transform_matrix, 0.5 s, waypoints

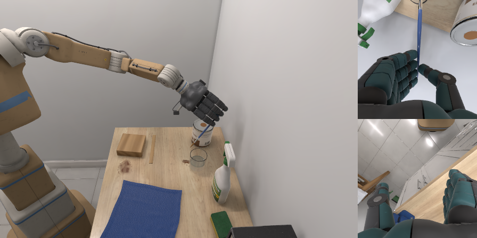R 662 -241 1107, 0 0 -100, 0 100 0, 156, tips 0 -96 181, 43 93 184, 14 93 184, -14 93 184, -43 93 184. L 633 683 1175, 72 40 -56, -66 62 -42, 0, tips 0 15 179, 43 -10 183, 14 -10 183, -14 -10 183, -43 -10 183. Camera 982 -21 1757, -48 61 -63, 75 65 6
right matrix: -1.000 -0.001 -0.002 0.662 -0.001 1.000 -0.004 -0.241 0.002 -0.004 -1.000 1.107; gripper: 0.156; thumb: 0.000 -0.096 0.181; index: 0.043 0.093 0.184; middle: 0.014 0.093 0.184; ring: -0.014 0.093 0.184; little: -0.043 0.093 0.184
left matrix: -0.184 -0.665 0.724 0.633 -0.678 0.619 0.396 0.683 -0.712 -0.418 -0.564 1.175; gripper: 0.000; thumb: 0.000 0.015 0.179; index: 0.043 -0.010 0.183; middle: 0.014 -0.010 0.183; ring: -0.014 -0.010 0.183; little: -0.043 -0.010 0.183

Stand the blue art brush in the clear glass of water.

right matrix: -1.000 -0.001 -0.001 0.662 -0.001 1.000 -0.003 -0.241 0.001 -0.003 -1.000 1.108
left matrix: -0.219 -0.528 0.820 0.684 -0.415 0.811 0.412 0.651 -0.883 -0.250 -0.396 1.203; thumb: 0.000 0.010 0.177; index: 0.043 -0.007 0.182; middle: 0.014 -0.007 0.182; ring: -0.014 -0.007 0.182; little: -0.043 -0.007 0.182
